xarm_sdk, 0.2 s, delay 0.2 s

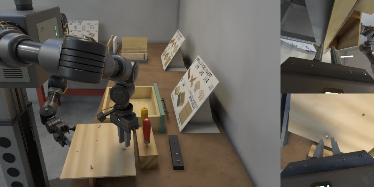R 459 -265 927, 0 0 -100, -69 72 0, 24. L 198 -97 789, 67 -74 0, 0 -1 100, 24. Base. Camera 530 -995 1469, -1 91 -42, 100 2 0
right.set_servo_cartesian([458.9, -264.6, 927.3, -179.9, 0.0, -136.3])
right.set_gripper_position(188)
left.set_servo_cartesian([197.6, -97.1, 788.9, 90.3, -0.1, 42.3])
left.set_gripper_position(183)
base.move(0.0, 0.0, 0.0)

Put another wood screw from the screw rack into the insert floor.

right.set_servo_cartesian([476.3, -254.4, 1017.3, -180.4, 0.7, -128.7])
right.set_gripper_position(126)
left.set_servo_cartesian([197.5, -97.0, 789.0, 90.3, -0.1, 42.3])
